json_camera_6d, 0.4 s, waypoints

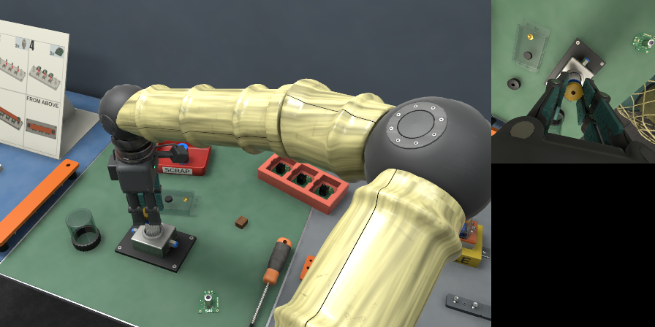R -185 88 909, 0 73 68, 0 68 -73, 24. Camera 1613, -1 -73 -68
{"arm": {"position": [-0.185, 0.088, 0.909], "rotation": [1.000, 0.000, 0.004, 0.003, 0.684, -0.729], "gripper": 0.024}}

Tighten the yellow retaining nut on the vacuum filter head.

{"arm": {"position": [-0.184, 0.089, 0.909], "rotation": [0.661, 0.506, -0.554, -0.750, 0.452, -0.482], "gripper": 0.000}}
